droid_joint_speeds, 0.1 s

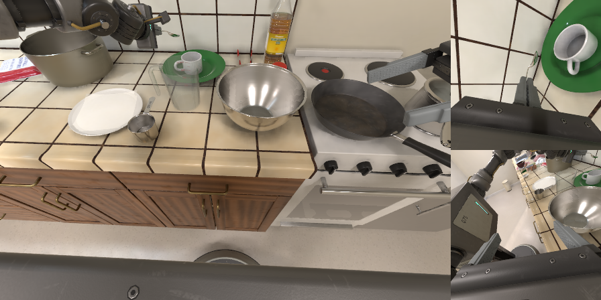R joints 69 69 -20 129 -62 47 -76, 363 -236 275, 2 89 -45, 99 -9 -13, 110. L joints 112 30 -123 77 -26 -22 -136, 832 272 173, 91 -6 -42, -42 -3 -91, 2. Torso joints 668. Camera 124 3 444, 59 3 -81, 4 -100 0

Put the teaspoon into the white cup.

[0.00, 0.00, 0.00, 0.00, 0.00, 0.00, 0.00, 0.00, 0.13, -0.44, -0.08, -0.44, -0.54, 0.51, -0.22, 1.00, 0.000]
